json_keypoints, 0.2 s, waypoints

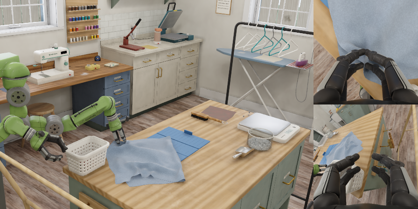R 445 181 1084, 66 53 -53, 28 -83 -48, 28, tips 19 -22 146, 18 22 147, -18 22 147, -18 -22 147. L 374 649 951, 24 25 -94, 72 -70 0, 0, tips 18 2 146, 18 -6 147, -18 -11 143, -18 5 142. Camera 1706 -711 1924, -58 73 -36, 77 64 5
{"right": {"points": [365.9, 116.4, 1148.4, 437.8, 200.4, 1095.9, 451.3, 160.7, 1072.7], "thumb": [18.6, -21.9, 146.3], "index": [18.4, 22.0, 146.5], "middle": [-18.4, 22.2, 146.5], "ring": [-18.4, -22.2, 146.5]}, "left": {"points": [345.5, 619.4, 1063.6, 381.5, 642.4, 951.0, 367.1, 656.3, 951.0], "thumb": [18.1, 2.5, 146.0], "index": [18.4, -6.2, 147.5], "middle": [-18.4, -11.1, 142.7], "ring": [-18.4, 4.9, 142.2]}}

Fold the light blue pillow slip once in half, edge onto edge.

{"right": {"points": [366.1, 116.4, 1148.2, 437.9, 200.5, 1095.8, 451.5, 160.5, 1072.5], "thumb": [18.6, -21.8, 146.3], "index": [18.4, 21.9, 146.6], "middle": [-18.4, 22.1, 146.6], "ring": [-18.4, -22.1, 146.6]}, "left": {"points": [348.8, 622.3, 1071.6, 384.9, 645.3, 959.1, 370.6, 659.2, 959.1], "thumb": [18.2, -29.2, 122.9], "index": [18.4, 40.1, 108.7], "middle": [-18.4, 24.6, 119.6], "ring": [-18.4, -28.6, 117.1]}}
